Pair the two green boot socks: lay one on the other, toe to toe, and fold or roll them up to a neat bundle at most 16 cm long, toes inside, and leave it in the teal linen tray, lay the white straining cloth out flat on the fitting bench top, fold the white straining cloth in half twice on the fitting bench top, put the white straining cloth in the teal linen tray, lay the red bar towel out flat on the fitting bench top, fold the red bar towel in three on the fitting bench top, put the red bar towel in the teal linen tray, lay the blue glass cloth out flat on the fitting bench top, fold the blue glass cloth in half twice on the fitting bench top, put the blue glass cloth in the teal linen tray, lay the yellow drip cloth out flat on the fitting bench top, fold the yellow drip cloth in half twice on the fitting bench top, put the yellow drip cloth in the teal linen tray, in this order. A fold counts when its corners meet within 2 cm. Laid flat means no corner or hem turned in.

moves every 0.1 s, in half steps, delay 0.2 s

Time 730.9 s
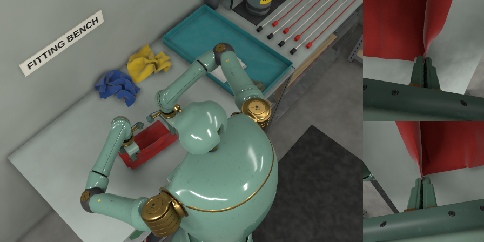C561 R496878444512598482440522577002e554798485 L455878414512598483557479420003e434831348

R482524523495498496500 L484510535500504497500
R486530521495498496500 L488516534502506499500
R486534518495498496500 L494518532502506499500
R487532512496496498500 L500518527504508499500
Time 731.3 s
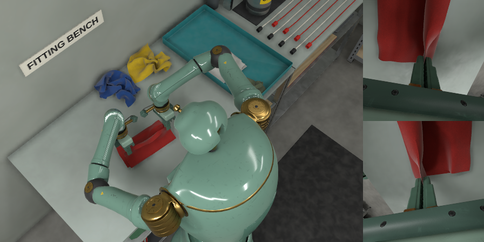C561 R491881451517596477440528575002e552801484 L449881421516596478556473422003e437830356

R492530506 L504514522
R497524500500496500500 L510506520
R501518494 L516500518
R505510486
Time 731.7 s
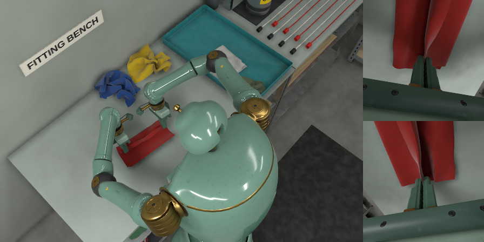C561 R487888456519595474441532574002e548806482 L444888426519595476555469422003e442832362

L526480511
hold
hold
R510498477497492500500
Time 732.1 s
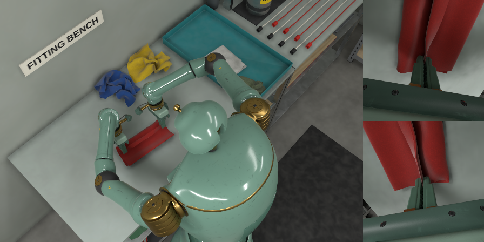C561 R485891458518595475442531575002e547808481 L443891427518595475555469423003e444833363

hold
L528472514
L529470516
hold
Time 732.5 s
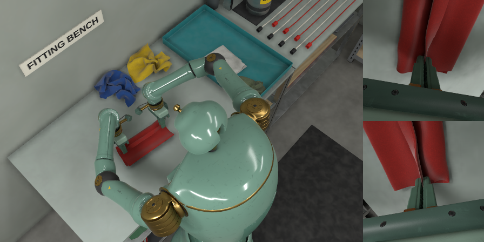C561 R485891458519595475442531575002e547808481 L443891427518595475556469423003e444833363

hold
hold
R507494480501492502515 L526472515515508504515
R505494484504494505524 L522470519519508506524
R502494489509494508500 L517470522522508509500
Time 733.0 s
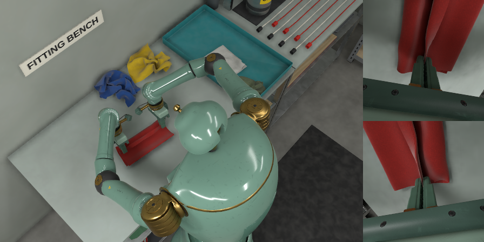C561 R485891458519595475442531575002e547808481 L443891427518595475556469423003e444833363

R498496494511494512503 L514472525524508512503
R494498499513494510500 L512476529524508512500
R491498502513494510500 L510478530523508510500
R490498503511496512500 L510478530523508510500
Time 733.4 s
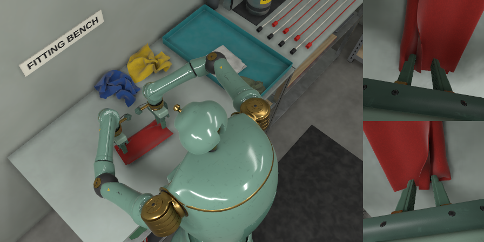C561 R483890460513597481440523576029e548807482 L441890429513598483557479421030e443834361

R491498504510496510500 L510476530521508512500
R494498505512496509500 L510476530520508510500
R495498504512496509500 L509478528520508510500
R492498503512496509500 L508478527520508510500
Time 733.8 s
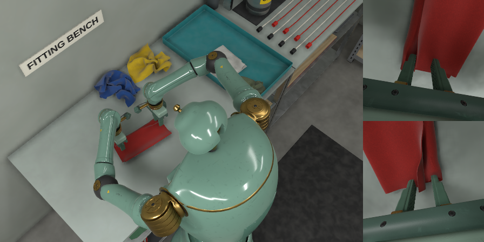C561 R480890464506599490438511578029e548806482 L438890434506600493559491419030e443835360

R490498503510496510500 L508474527519508508500
R491496502509496508500e466514481 L510472527518506507500
R494496499508496507500 L514474525516506508500
R496496495506496505500 L517474522515508506500
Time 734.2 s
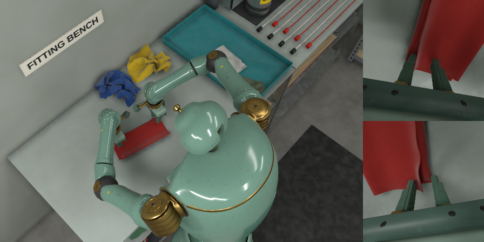C561 R476890468499600499438500579029e548805482 L434890438500600502559502419030e443835359

R501496492505496504500 L520474517514508505500
R503496488 L524474515
R505498486
hold
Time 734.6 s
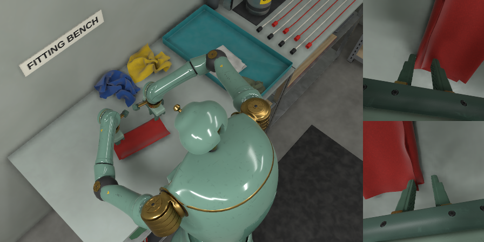C561 R474890471495600505438493578029e548804482 L432889441496600507559508420030e443835359

hold
R508484481499496498505 L528460511506510501505
R511464482496496498507 L528444511506510501507
R511446482496494498500 L531424512504508499500
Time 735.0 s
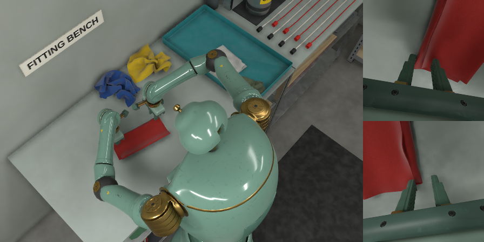C561 R474890472495600505439493579029e548804482 L432890441495600507559509420030e443835359

R512434479495494496500 L533412508502508499500
R518430474 L534404499
R529428468496496498506 L535404486504508499506
R543430460498496497500 L536412465502506499500
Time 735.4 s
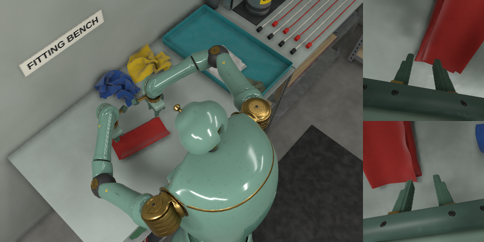C561 R475879472496600503439495579036e550798484 L432880441496600504559506420037e441831361

R554434452496496495500 L540420450502506499500
R560444447 L541428439502506499500
R560456447498498497503 L542438436502504499503
R555470453e496490498 L539454446
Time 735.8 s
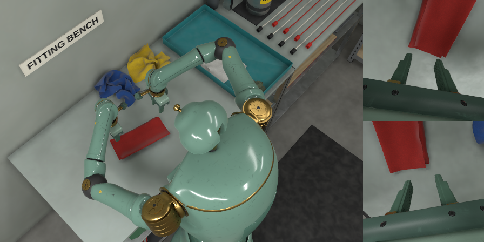C561 R481864467497600502439497579042e556789486 L435865433498600502560503420043e434824356

R545482464 L533468458
R528492477 L524482475500504500500
R513498490
hold
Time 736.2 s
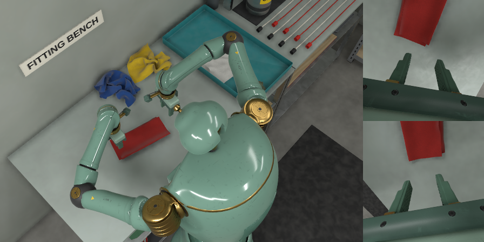C561 R492856459498600501439498579045e562782487 L440857421498600502560503420046e427818346

hold
L506502511501504502500
L502512523501506502497
L497524532500506500507
